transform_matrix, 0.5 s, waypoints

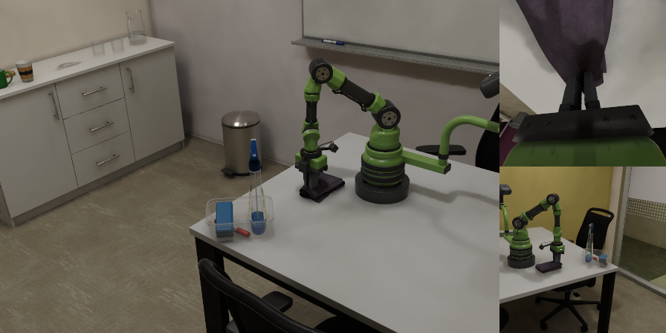R 172 -163 55, 0 0 -100, 0 100 0, 9. Camera 1471 820 960, -64 -62 -46, -67 74 -6
matrix: -1.000 0.002 0.000 0.172 0.002 1.000 0.000 -0.163 0.000 0.000 -1.000 0.055; gripper: 0.009

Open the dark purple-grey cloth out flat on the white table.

matrix: -1.000 0.002 -0.001 0.176 0.002 1.000 0.000 -0.164 0.001 0.000 -1.000 0.024; gripper: 0.034
